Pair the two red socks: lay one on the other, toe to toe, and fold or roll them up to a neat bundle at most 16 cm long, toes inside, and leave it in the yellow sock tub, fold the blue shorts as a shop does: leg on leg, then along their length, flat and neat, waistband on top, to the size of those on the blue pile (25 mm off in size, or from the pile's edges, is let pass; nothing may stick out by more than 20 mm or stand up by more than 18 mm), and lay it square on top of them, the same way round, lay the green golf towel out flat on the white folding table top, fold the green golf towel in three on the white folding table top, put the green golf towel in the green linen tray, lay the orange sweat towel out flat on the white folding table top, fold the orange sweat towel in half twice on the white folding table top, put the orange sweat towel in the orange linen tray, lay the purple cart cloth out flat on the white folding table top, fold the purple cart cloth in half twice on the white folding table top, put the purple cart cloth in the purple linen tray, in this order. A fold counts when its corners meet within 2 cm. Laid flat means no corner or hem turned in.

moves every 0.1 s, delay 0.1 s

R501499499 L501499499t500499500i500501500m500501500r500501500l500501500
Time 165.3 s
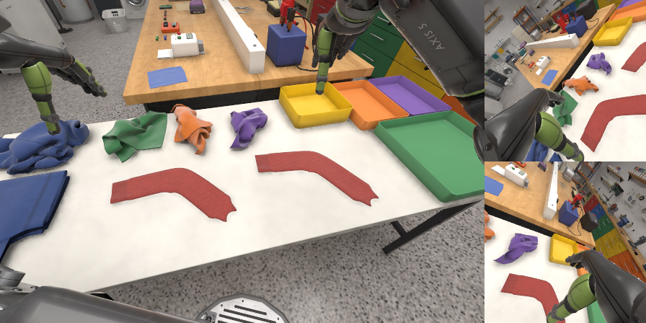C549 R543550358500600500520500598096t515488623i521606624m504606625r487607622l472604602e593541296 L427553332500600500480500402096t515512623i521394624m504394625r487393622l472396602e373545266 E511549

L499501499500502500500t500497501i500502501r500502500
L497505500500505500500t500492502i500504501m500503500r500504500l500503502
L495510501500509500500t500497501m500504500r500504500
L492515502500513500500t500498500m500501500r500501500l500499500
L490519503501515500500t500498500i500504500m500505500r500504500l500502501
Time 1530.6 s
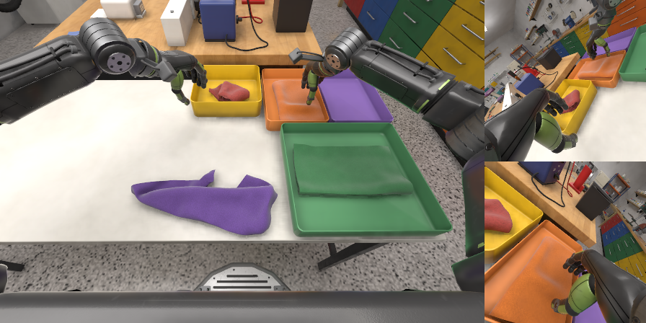C555 R556602393500600502502498600063t515508624i521586625m504586625r487587622l472589609e600556304 L470583367512598517445521419050t515486624i521421625m504420625r487420622l472418609e390550292 E500555

R517493501501500500500
R521494502501499500500
R523495502e507495496
R526495503
R528495504501500500500
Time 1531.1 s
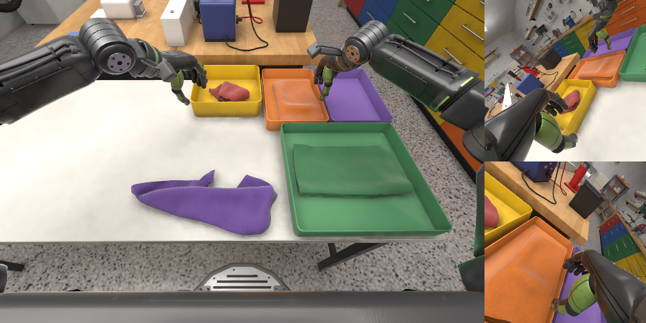C555 R567600394500600503501497600063t515508624i521586625m504586625r487587622l472589609e604554301 L470583367512598517445521419050t515486624i521421625m504420625r487420622l472418609e390550292 E500555

R530497504501499500500
R531497504501499500500
R530497504
R526498504501500500500
R519499502
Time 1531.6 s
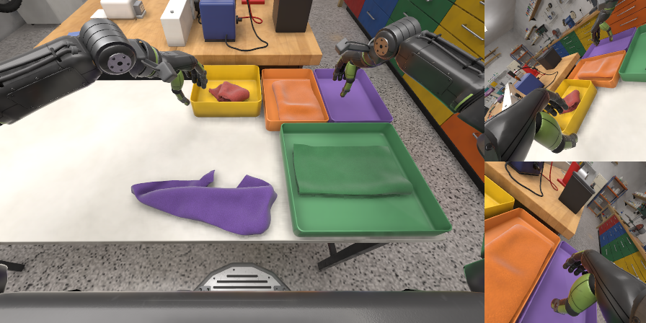C555 R583598397500600504500496600063t515508624i521586625m504586625r487587622l472589609e608554298 L470583367512598517445521419050t515486624i521421625m504420625r487420622l472418609e390550292 E500555

R513498501501500500500
R507498500
hold
hold
hold
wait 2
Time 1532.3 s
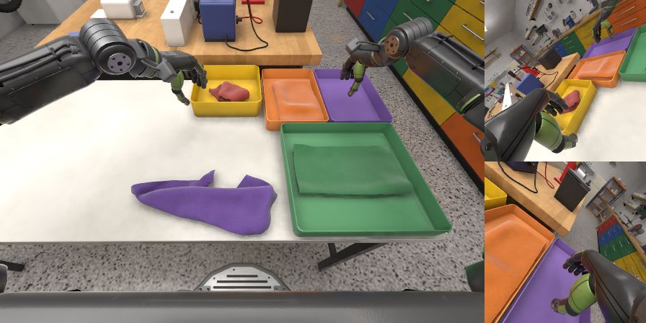C555 R588598398500600505500495600063t515508624i521586625m504586625r487587622l472589609e609555297 L470583367512598517445521419050t515486624i521421625m504420625r487420622l472418609e390550292 E500555

R499498499
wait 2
R499499499
hold
R498499499t500499500
R493499498
R487499497m500501500r500501500
R480499496
R475499495499499500500t500499500i500501500m500502500r500502500l500501500e495497504
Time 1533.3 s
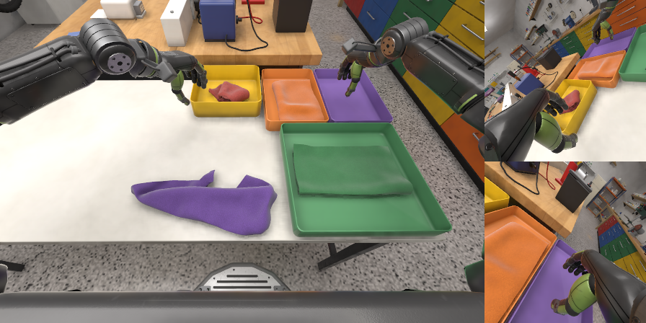C555 R585598398500600505500495600064t515507624i521586625m504586625r487587622l472589609e608555298 L470583367512598517445521419050t515486624i521421625m504420625r487420622l472418609e390550292 E500555

R472500494
R471501494t500498500i500502500m500502500l500501500
R471502495
R472503495499500500500t500498500i500502500m500502500r500502500l500502499
R473504495
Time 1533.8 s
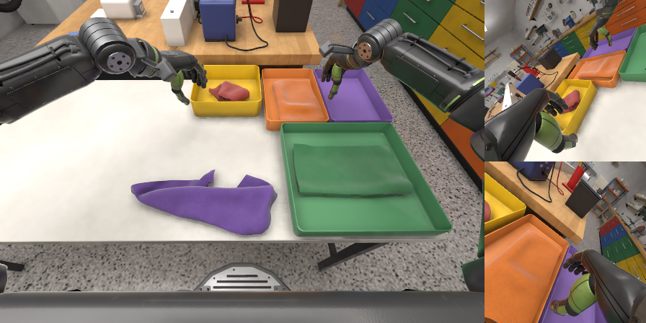C555 R570599395500600505499495600068t515505624i521588625m504588625r487589622l472590609e606554300 L470583367512598517445521419050t515486624i521421625m504420625r487420622l472418609e390550292 E500555

R474505495t500498500i500502500m500502500r500502500l500503499
R473509494l500501500
R474513493499500500500t500498500i500502500m500502500r500502500l500501500e489504507
R478518495e489505506
R485520497l500501500
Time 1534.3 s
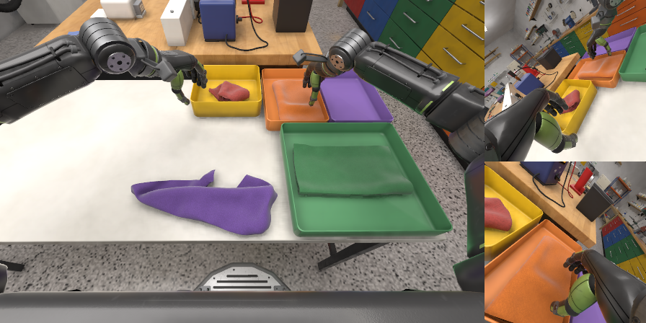C555 R556604393500600503499497600072t515503624i521590625m504591625r487591622l472593608e600556304 L470583367512598517445521419050t515486624i521421625m504420625r487420622l472418609e390550292 E500555

R493522498
R498520498
R500515498
R500509499
R500504499
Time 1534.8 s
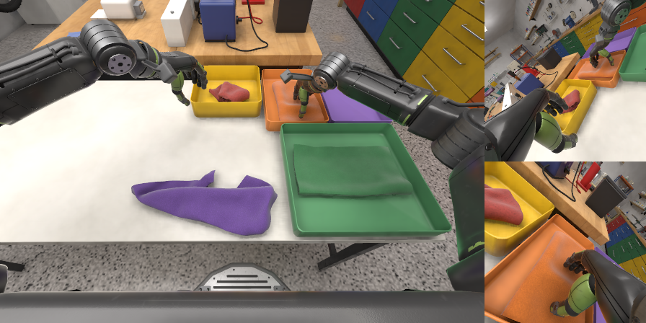C555 R551616392500600503499497600074t515503624i521591625m504592625r487592622l472592608e598562304 L470583367512598517445521419050t515486624i521421625m504420625r487420622l472418609e390550292 E500555

R500501499
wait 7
R501500499
hold
hold
hold
hold
hold
Rm500500501
R500500500
hold
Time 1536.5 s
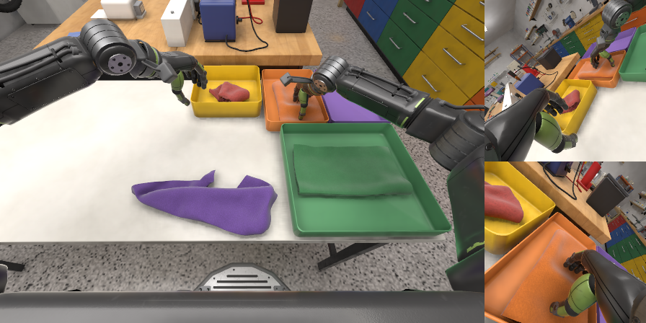C555 R552617392500600503499497600074t515502624i521591625m504592625r487592622l472592608e598562304 L470583367512598517445521419050t515486624i521421625m504420625r487420622l472418609e391550292 E500555

hold
Rt499501500
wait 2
R501500499
R502500499
R503499499m500500499
R504499499
R504500499
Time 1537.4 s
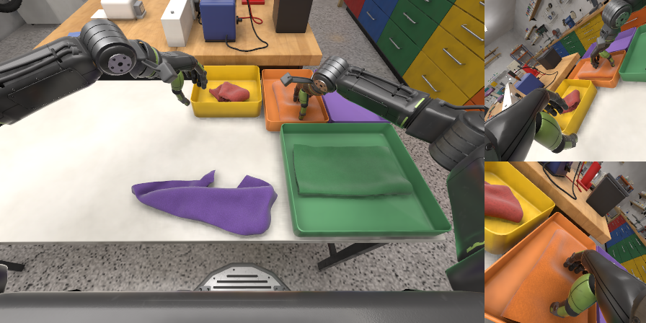C555 R552617392500600503499497600074t515502624i521591625m504591626r487592622l472592608e598563304 L470583367512598517445521419050t515486624i521421625m504420625r487420622l472418609e391550292 E500555

R504500499
R504500499
R504500499
R504500499
R504499499i499500500m500500501
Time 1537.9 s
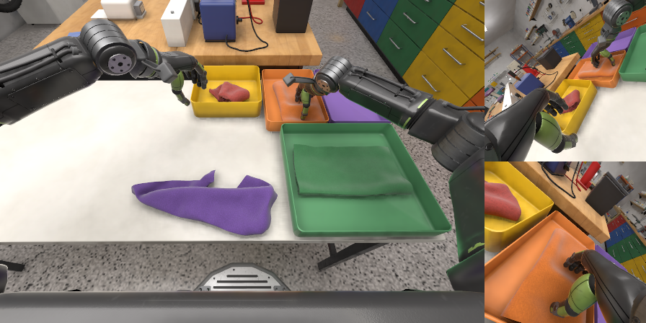C555 R554617392500600503499497600074t515502624i521591625m504592625r487592622l472592608e599563304 L470583367512598517445521419050t515486624i521421625m504420625r487420622l472418609e391550292 E500555

R503499499t499501500
hold
R501500499m500499500
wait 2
R500495499t499498500i500503500m499503500r500503500l500504499
R500491499t499495500i501505500m499505500r500504500l500505498
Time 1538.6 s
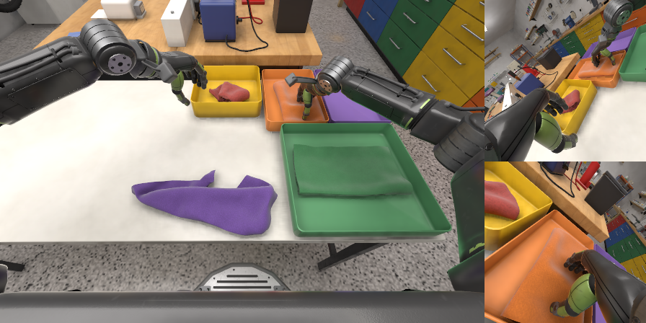C555 R555617392500600503499497600074t515502624i521591625m504591625r487592622l472592608e599563303 L470583367512598517445521419050t515486624i521421625m504420625r487420622l472418609e391550292 E500555

R501485499m499506500
R500481499t500496500m500503500r500503499l500503499
R499478499i500501500
R499478499
R501483500
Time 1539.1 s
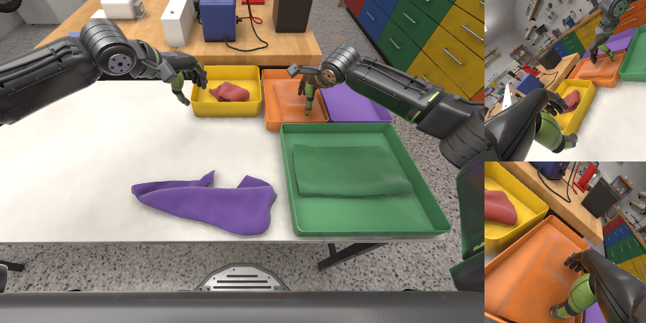C555 R555610392500600503499497600085t514497624i521596625m503597625r487597621l472597606e600560303 L470583367512598517445521419050t515486624i521421625m504420625r487420622l472418609e390550292 E500555

R502489499
R504491500
R506492500
R510493500
R513493501
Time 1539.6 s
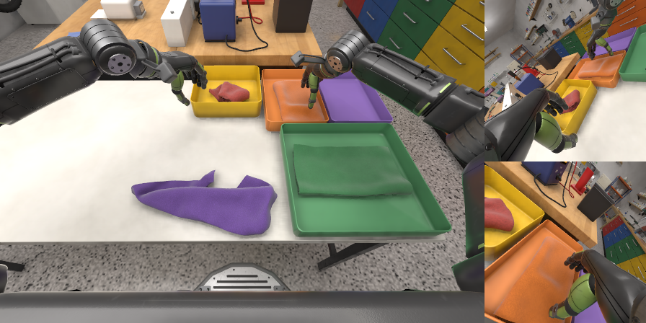C555 R556604392500600503499497600085t515497624i521597625m504597625r487597621l472597606e601557303 L470583367512598517445521419050t515486624i521421625m504420625r487420622l472418609e390550292 E500555

R515493502
R516494502
R519495503501500500500
R522495503
R524496503e506496496
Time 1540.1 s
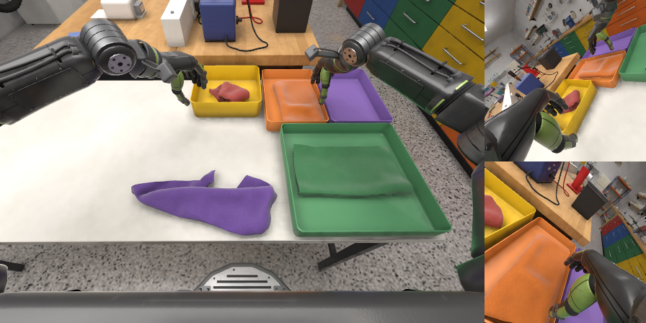C555 R565601394500600503499497600085t515497624i521597625m504597625r487597621l472597606e604556301 L470583367512598517445521419050t515486624i521421625m504420625r487420622l472418609e390550292 E500555

R526496503501501500500e506496496
R529497504e505498497
R529498505501500500500
R527498504
R523498503
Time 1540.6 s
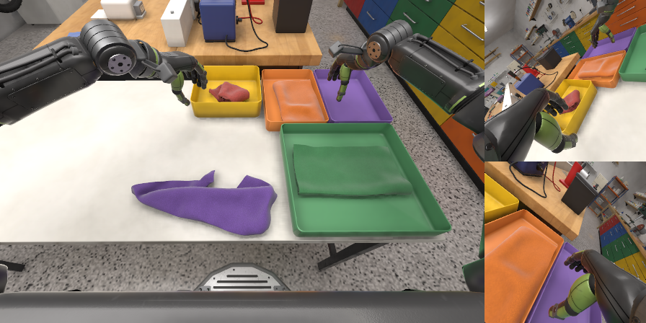C555 R580600397500600504500496600085t515497624i521597625m504597625r487597621l472597606e607555299 L470583367512598517445521419050t515486624i521421625m504420625r487420622l472418609e390550292 E500555

R517498502
R511498501
R505498500
R502499499
hold
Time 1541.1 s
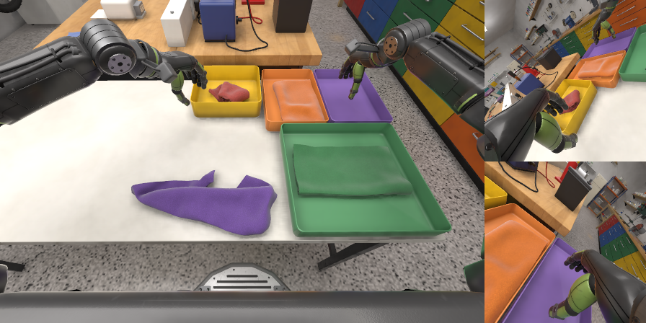C555 R588599398500600505500495600085t515497624i521597625m504597625r487597621l472597606e608555298 L470583367512598517445521419050t515486624i521421625m504420625r487420622l472418609e390550292 E500555

hold
hold
hold
R499498499
R498498499
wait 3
R493495492501498500500t501504501i500498501r500499500l500499500 L500500495500503500500m500501500r500501500
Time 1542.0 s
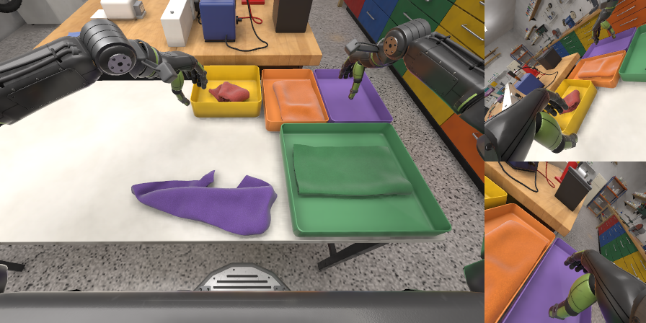C555 R588599398500600505500495600085t515497624i521597625m504597625r487597621l472597606e608555298 L470583367512598517445521419050t515486624i521421625m504420625r487420622l472418609e390550292 E500555

R486491486501496500500t501508501i500496501m500498500r500496500l500498501 L501501491499506501500t500499500l500501500
R480487479500494500500t500502500i500499500m501500500l500498501 L502502487498508501500t500495500i500503500
R474484474500491500500t500504500i500498500m500499500r500495500l500499501 L503502484498510502500t500499500i501500500r500501500
R471483471500490500500t500501499i500498499m500495500r500496500l500498501 L503504482498512502500t500496500i500503500m500502500l500501500
R469484469500489500500t500503500m500495500r500494500l500496501 L503505481498513502500t500501500i500501500m500501500r500502500l500501500
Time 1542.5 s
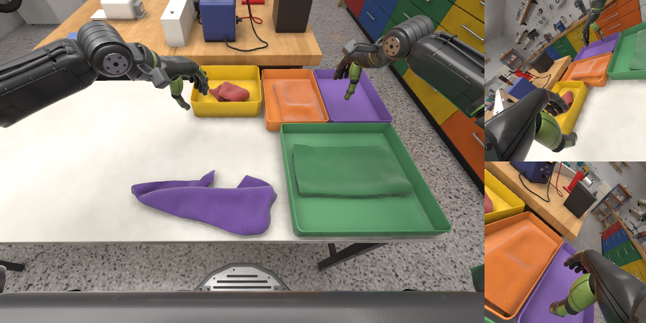C555 R579595390500600506491494599079t515501625i521594626m504596625r487593621l473594607e613554294 L471585362512598514436518426046t515483624i521422625m504421625r487420622l472419609e389550291 E500555

R467486467500488500500t500503500i500497500m500495500l500496501e509493491 L503506481498513502500i500501500m500502500
R467488467500488500500t500504500i500495500m500495500r500495500l500495501 L503507480498513502500t499500500m500501500l500501500
R468491467499488501500i500495500m500495500 L504508480498513503500t500501500
R468495467499488501500t500503500m500495500r500496500l500496500 L504508480498513503500t500499500i500501500r500501500l500501500
R467498467499488500500t500503500i500495500m500495500l500497500 L505508479498514502500
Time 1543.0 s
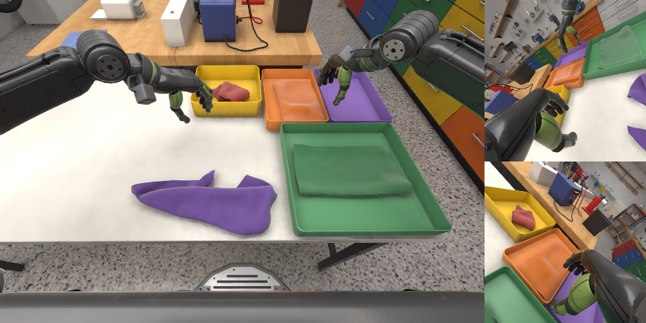C555 R562588373499600506469494595067t515507625i521588625m504588625r487586621l473588609e618551288 L473589351510599507419513443045t515483624i521423625m504423625r487422622l472420609e388552290 E500555

R467499467499488500500t500504500i500495500m500495500r500495500l500496500 L504509479498513502500l500501500
R468501467499487500500i500495500m500495500 L505510479499513503500m500501500
R469502467499487500500t500504500i500495500m500495500r500495500l500496500 L505510480499513503500e502501502
R469503466499487500500t500504500i500496500m500496500 L506511480499513503500e502501502
R468505466498487499500t500504500i500495500m500495500r500496500l500496500 L506511479499513503500t500499500i500501500r500501500l500501500
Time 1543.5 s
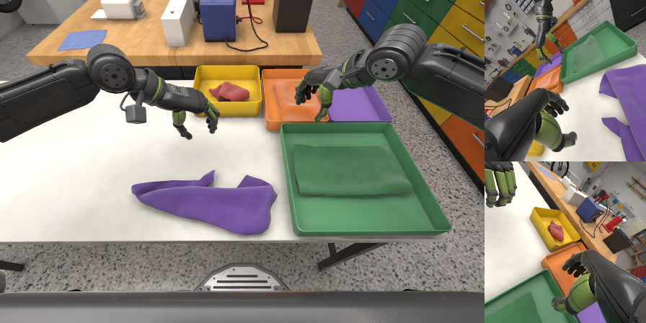C555 R545588355498600505448495585055t515511625i521581625m504581626r487580621l473582609e619552287 L476594340506600503406507465044t515482624i521424625m504424625r487423622l472421609e388554290 E500555

R468507466498487499500t500504500 L506512479499513502500m500501500
R468508467498487499500t500504500i500496500m500497500r500497500l500497500 L505513480499513502500
R472508470499488499500t499500500i500499500m500499500 L505512482500511502500
R477508474499490499500t500505499i500497499m500498499e493501508 L504511484500509502500
R484507481499492499500t500503500i500499500m500499500 L503508488500507502500
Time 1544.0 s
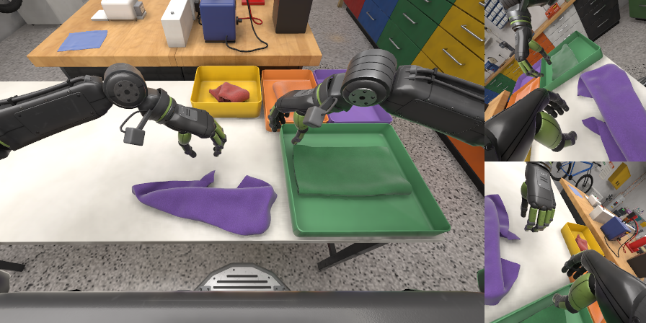C555 R528593338499600502429498570044t515516625i521575625m504576625r487576621l473578609e616555291 L479602330502600501401502489042t515482624i521425625m504425625r487424622l472422609e389557291 E500555

R489505487499495500500t500505500i500498500m500498500 L503504492500505501500
R495502493t500499500i500501500m500501500 L502501496
R499500497500499500500t499500500i500500501m500499500
Rt500499500i500501500m500501500
hold
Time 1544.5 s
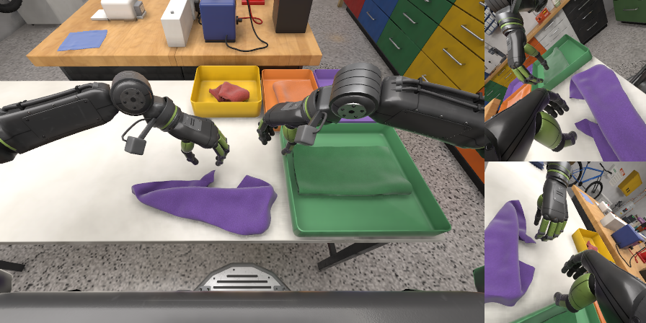C555 R523595332500600501423500564041t515519624i521575626m504574625r487575621l473577609e614555293 L480604326501600500400501496042t515482624i521425625m504425625r487424622l472422609e390558291 E500555

hold
hold
R501499500
Rm500499500
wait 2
L501502499500500501500
L502506498r500501500l500501500
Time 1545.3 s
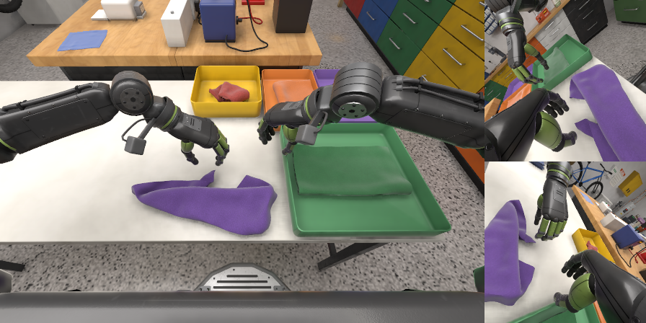C555 R523595332500600501423500564041t515519624i521575625m504574625r487575621l473577609e614555293 L480604326500600500400501496042t515482624i521425625m504425625r487424622l472422609e390558291 E500555

L504510497499501502500t500495500i500503500m500501500
L505512496t500501500i499500500m499500500
L505514497500500502500t499500500i499500500m500501500
L504515497500500502500t500502500i500499500e505503504
L503516498500500502500e504503504
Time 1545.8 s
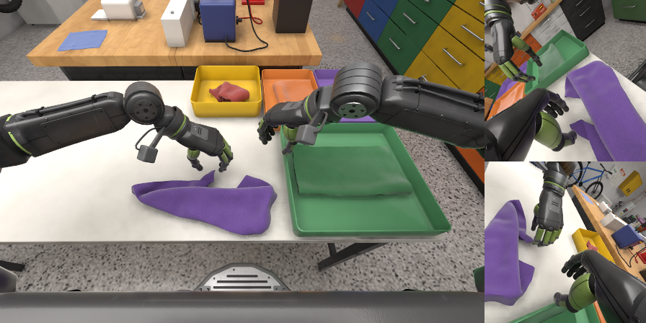C555 R523595332500600501423500564041t515519624i521575625m504574625r487575621l473577609e614555293 L482611325497600499400497497041t515481624i520426625m504425625r488425622l472423609e392560293 E500555

L503516498e504505503
L502514498500500501500
L501511499
L500509499
L500505499
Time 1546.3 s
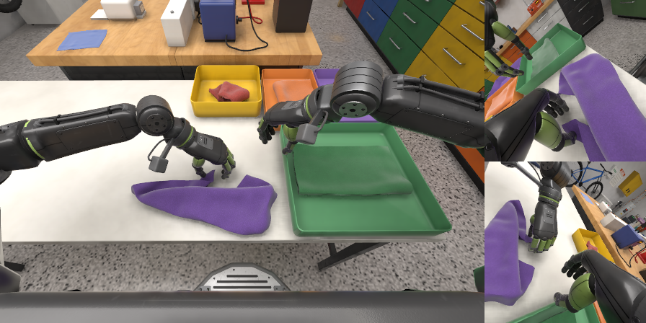C555 R523595332500600501423500564041t515519624i521575625m504574625r487575621l473577609e614554293 L483619325495600499400495497041t515481624i521426625m504426625r488425622l472423609e394562294 E500555

L500502499
hold
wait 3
L500500499
L500501499
L500501499
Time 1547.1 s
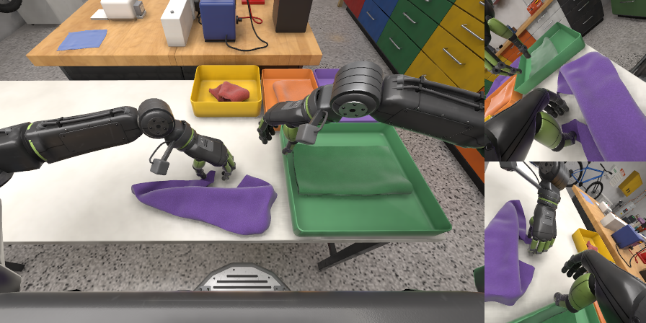C555 R523595332500600501423500564041t515519624i521575625m504574625r487575621l473577609e614554293 L483620325495600499400495497041t515481624i521426625m504426625r488425622l472423609e394563294 E500555

L500501499
L500501499
hold
L500500499
hold
hold
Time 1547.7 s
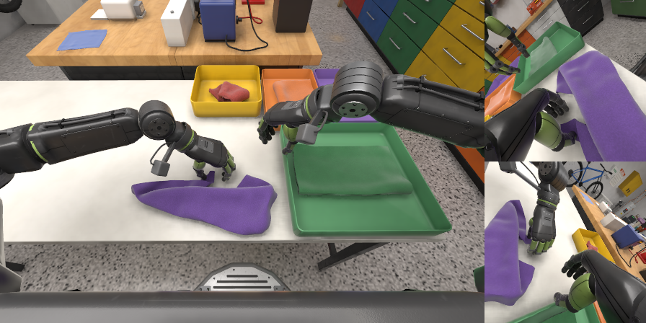C555 R523595332500600501423500564041t515519624i521575625m504574625r487575621l473577609e614554293 L483621325495600499400495497041t515481624i521426625m504426625r488425622l472423609e394564294 E500555

hold
L499499499t500497500i500501500r500506500l500506500
L498499499t500493499i500504499m500502499
L497499499t500495500i500505500m500505500
L497498499t500496500
L497498499t500497501i500503501m500504501r500504500l501503500
L497499499t500497500i500504500m500504500
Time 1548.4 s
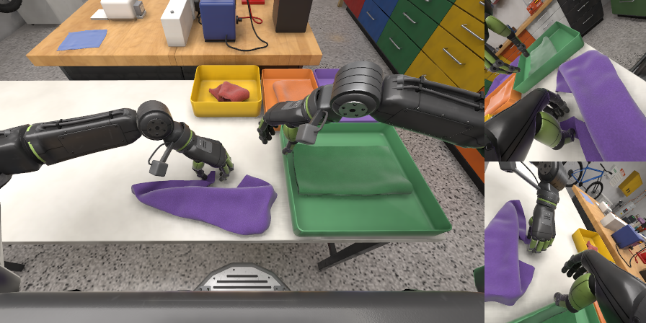C555 R523595332500600501423500564041t515519624i521575625m504574625r487575621l473577609e614554293 L482621325495600499400495497031t515476624i521430625m504430625r488430622l472429609e393564293 E500555

L497499499t500496500i500505500m500505500r500505500l500505500
L497499499t500495500i500506500m500505500l500504500
L497499499i500505500m500505500r500505500l500505500
L497499499t500496500i500505500m500505500l500504500
L497499499t500496500i500506500m500505500r500506500l500505500
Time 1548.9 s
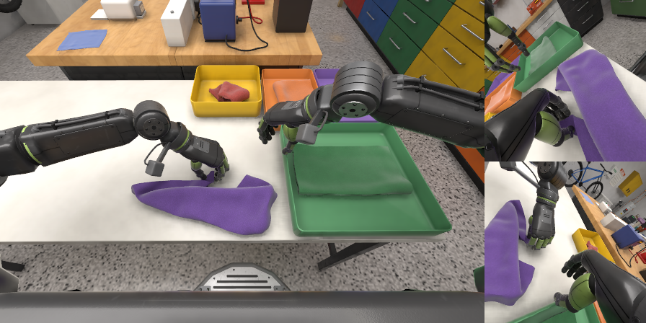C555 R523595332500600501423500564041t515519624i521575625m504574625r487575621l473577609e614554293 L480621325495600499400495497019t515470624i521437626m504436625r488436622l472434609e392563292 E500555

L497500499t500495500m500505500l500504500
L497501499i500506500m500505500r500506500l500505500
L497501499t500495500i500506500m500505500r500506500l500505500
L497501500t500495500i500506500m500505500r500506500l500505500
Lt499495500i500507499m500505500r500506499l500506500
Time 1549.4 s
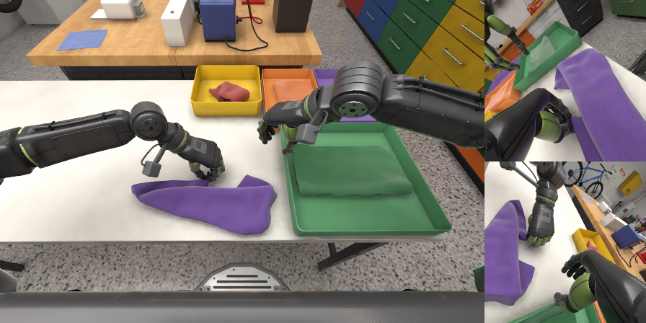C555 R523595332500600501423500564041t515519624i521575625m504574625r487575621l473577609e614554293 L478622324495600499400495497006t516465625i521444626m504444625r487445622l472442609e391564291 E500555

L500501499t500494499i500508498m500505499r500506499l500506500
Lt500492500i500504499m500506500l500506500
Lt501496499m500505500r500503500
Lt501491497i499507498m500501499
Lt502484495i499511496m500503498
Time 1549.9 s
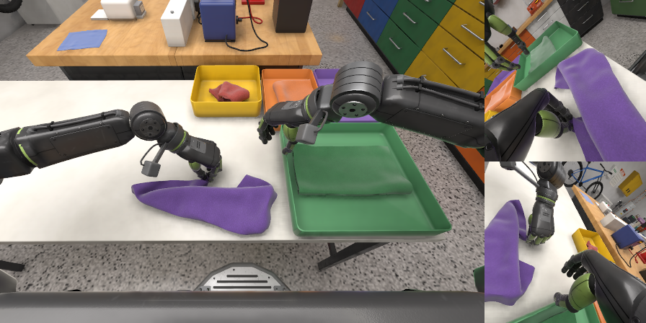C555 R523595332500600501423500564041t515519624i521575625m504574625r487575621l473577609e614554293 L478621325495600499400495497001t514464626i522446627m504450626r487452621l472450609e391564291 E500555

Lt503479493i498513495m500504497
Lt503479493i498513495
hold
hold
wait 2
L499493500
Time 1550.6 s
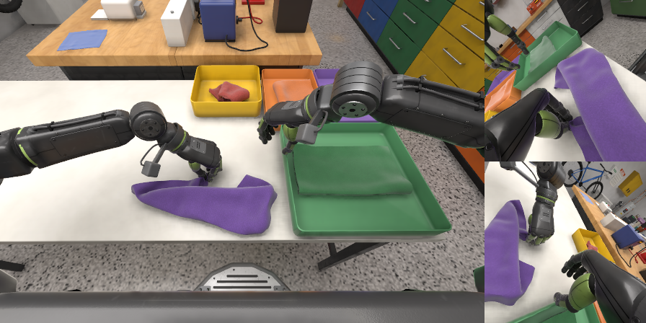C555 R523595332500600501423500564041t515519624i521575625m504574625r487575621l473577609e614554293 L478622325495600499400495497000t513462625i521449626m503450625r487453621l472451609e391564291 E500555

L498486502501500499500
L497479503501500497500
L495473504501500496500
L493470506501499496500
L491469508500499497500
